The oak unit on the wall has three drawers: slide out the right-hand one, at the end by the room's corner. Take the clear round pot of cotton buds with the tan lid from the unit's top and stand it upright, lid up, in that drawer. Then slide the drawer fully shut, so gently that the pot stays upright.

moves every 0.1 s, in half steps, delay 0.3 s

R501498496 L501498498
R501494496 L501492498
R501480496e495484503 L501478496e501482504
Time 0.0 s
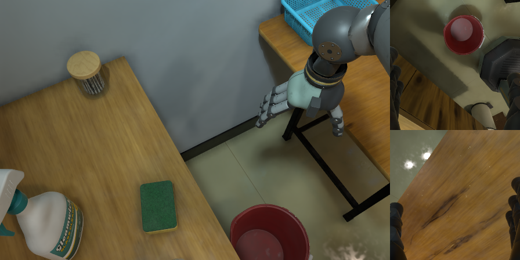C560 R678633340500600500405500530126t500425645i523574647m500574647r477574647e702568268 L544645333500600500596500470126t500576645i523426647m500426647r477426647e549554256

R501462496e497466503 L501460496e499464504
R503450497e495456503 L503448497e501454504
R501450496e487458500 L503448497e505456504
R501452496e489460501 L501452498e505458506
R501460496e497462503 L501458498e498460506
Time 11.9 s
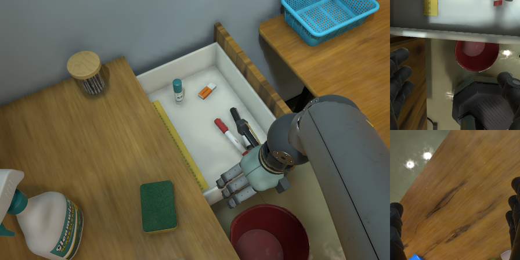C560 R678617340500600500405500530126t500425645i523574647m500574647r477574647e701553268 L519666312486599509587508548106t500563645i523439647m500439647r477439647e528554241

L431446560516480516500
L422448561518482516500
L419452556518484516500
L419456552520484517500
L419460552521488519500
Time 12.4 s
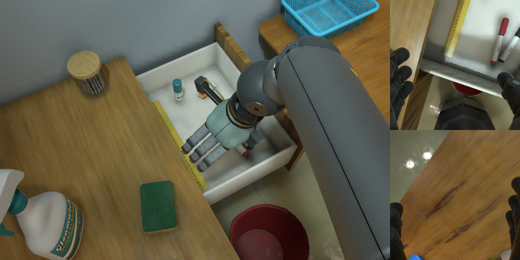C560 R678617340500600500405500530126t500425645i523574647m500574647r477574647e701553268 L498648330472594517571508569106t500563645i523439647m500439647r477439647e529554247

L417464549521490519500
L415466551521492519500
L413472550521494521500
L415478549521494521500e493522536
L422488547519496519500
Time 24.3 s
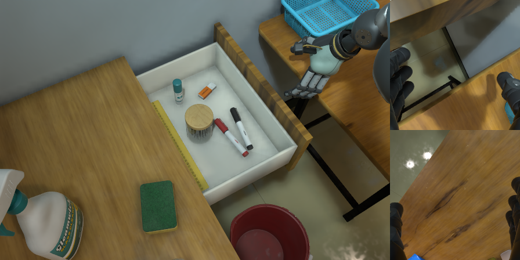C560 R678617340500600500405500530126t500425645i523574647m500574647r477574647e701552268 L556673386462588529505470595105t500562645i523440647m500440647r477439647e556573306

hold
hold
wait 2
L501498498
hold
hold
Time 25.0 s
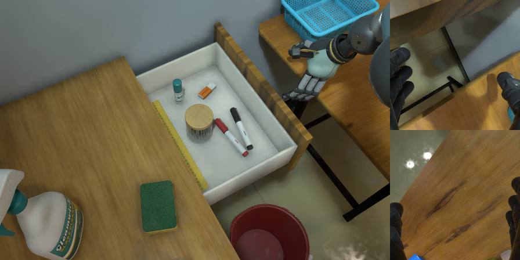C560 R678617340500600500405500530126t500425645i523574647m500574647r477574647e701552268 L556675386462588530505470595105t500562645i523440647m500440647r477439647e555574306

L493498496
L483498493
L480498490
L481498488
L477496486
L471496485
L461498477500500500500
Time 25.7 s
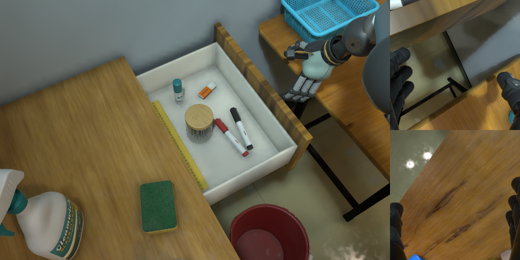C560 R678617340500600500405500530126t500425645i523574647m500574647r477574647e701552268 L552675384462588530505470595105t500562645i523440647m500440647r477439647e552574304

L451500470i500498499
L440498464e448514465
L430496461
L427496460i500497499
L427494460i500497499
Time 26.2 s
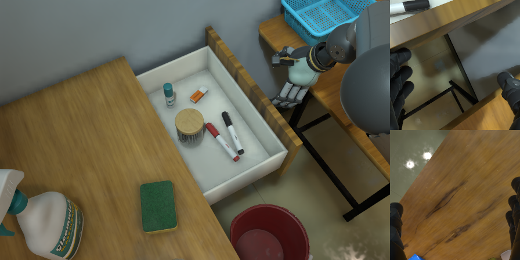C560 R678617340500600500405500530126t500425645i523574647m500574647r477574647e701552268 L543675380463588530505470595105t500562645i523441647m500440647r477439647e545574300

L428494456
L426496454i500497500
L423498453i500496500
L422498455
L423500457i500495499
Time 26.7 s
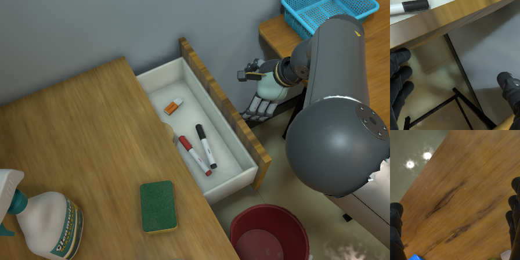C560 R678617340500600500405500530126t500425645i523574647m500574647r477574647e701552268 L524674370463588530505469595105t500563645i523441646m500440647r477439647e530579286

L425500458i500495499
L427498460i500495499
L432496462
L445496468i500496499
L458496474
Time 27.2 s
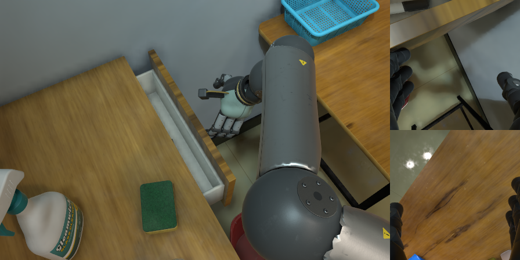C560 R678617340500600500405500530126t500425645i523574647m500574647r477574647e702553268 L501674358463588530505470595105t500563645i523439647m500440647r477439647e517586268

L469496480
L476496482
L481496486
L485494489
L485494489
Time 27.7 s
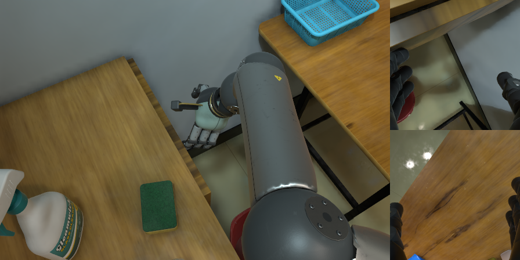C560 R678617340500600500405500530126t500425645i523574647m500574647r477574647e701553268 L490674352463588530505470595105t500563645i523439647m500440647r477439647e517581262

L487496489
L490496491
L497496495
Li500496499
hold
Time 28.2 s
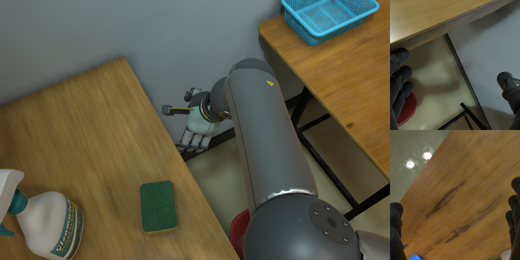C560 R678617340500600500405500530126t500425645i523574647m500574647r477574647e702553268 L487674351463588530505470595105t500563645i523439647m500440647r477439647e517580261

L501496498
L511496504
L526496510t500502500i500494499m500498500r500498500
L548494519t500505500i500494500m500494500r500494500
L566488523t500508500i500494501m500491500r500491500
R503500497 L581474523t500511500i500493501m500490500r500489500
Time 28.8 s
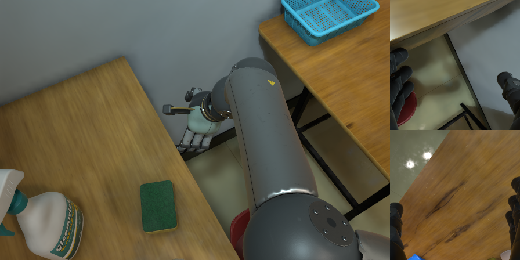C560 R677617340500600500404500530126t500425645i523574647m500574647r477574647e701553268 L489674351463588530505470595106t500563645i523436646m500439647r477439647e517580262

L586460519t500507501i500495501m500492500r500492500
L584454514t500506500i500497500
L575458509
L557470505e521472526
L537480501e524462518
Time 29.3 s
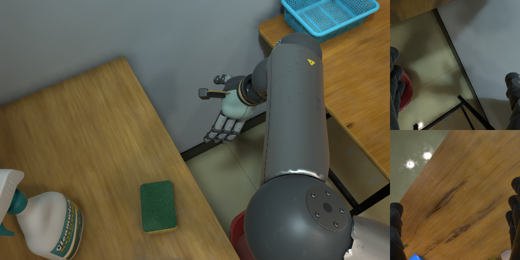C560 R678617340500600500405500530126t500425645i523574647m500574647r477574647e702553268 L509667357462588530505470595126t500574645i523426647m500426647r477426646e518582268

L518490497e516474509
hold
hold
L501496498
hold
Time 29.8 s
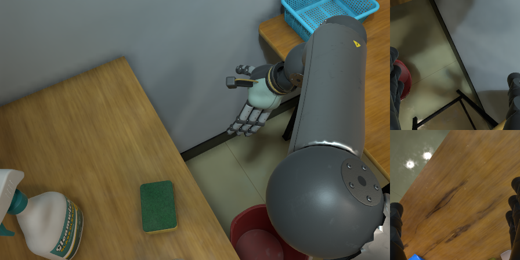C560 R678617340500600500405500530126t500425645i523574647m500574647r477574647e701553268 L518663358462588530505470595126t500576645i523426647m500426647r477426647e522576271

hold
hold
hold
hold
hold
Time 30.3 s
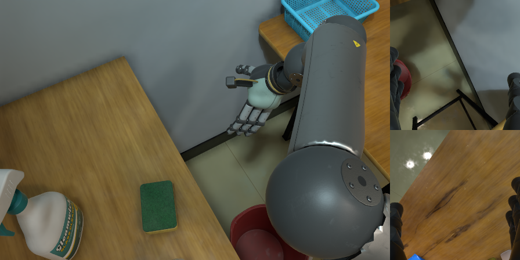C560 R678617340500600500405500530126t500425645i523574647m500574647r477574647e701553268 L518663358463588530505470595126t500576645i523426647m500426647r477426647e522576271

hold
hold
hold
hold
hold
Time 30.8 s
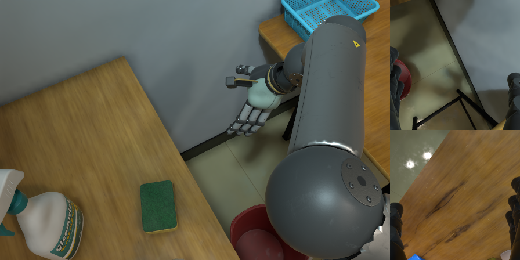C560 R678617340500600500405500530126t500425645i523574647m500574647r477574647e701553268 L518663358463588530505470595126t500576645i523426647m500426647r477426647e522576271

done
